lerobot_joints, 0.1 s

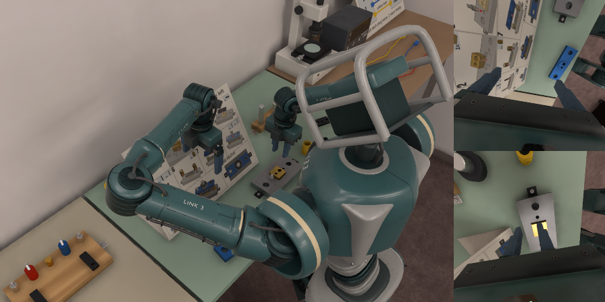R joints 67 47 -71 124 -102 100 -21, 362 -164 92, 0 0 -100, -100 -8 0, 31. L joints 112 38 -97 110 -72 90 -15, 405 129 231, 0 0 -100, -100 -8 0, 110. Torso joints 423. Base. Camera -219 629 1066, 51 -49 -71, -68 -73 1
{"right_j1.pos": 66.6, "right_j2.pos": 46.8, "right_j3.pos": -71.4, "right_j4.pos": 124.0, "right_j5.pos": -102.5, "right_j6.pos": 99.8, "right_j7.pos": -21.2, "right_grip.pos": 28, "left_j1.pos": 112.1, "left_j2.pos": 38.4, "left_j3.pos": -97.3, "left_j4.pos": 110.4, "left_j5.pos": -71.8, "left_j6.pos": 90.1, "left_j7.pos": -14.5, "left_grip.pos": 100, "t1.pos": 423.3, "forward.pos": 0.0, "left.pos": 0.0, "turn_left.pos": 0.0}

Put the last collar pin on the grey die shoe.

{"right_j1.pos": 66.4, "right_j2.pos": 54.3, "right_j3.pos": -69.6, "right_j4.pos": 120.8, "right_j5.pos": -101.1, "right_j6.pos": 97.9, "right_j7.pos": -31.5, "right_grip.pos": 28, "left_j1.pos": 112.1, "left_j2.pos": 38.4, "left_j3.pos": -97.3, "left_j4.pos": 110.3, "left_j5.pos": -71.8, "left_j6.pos": 90.1, "left_j7.pos": -14.5, "left_grip.pos": 100, "t1.pos": 423.3, "forward.pos": 0.1, "left.pos": 0.0, "turn_left.pos": 0.0}
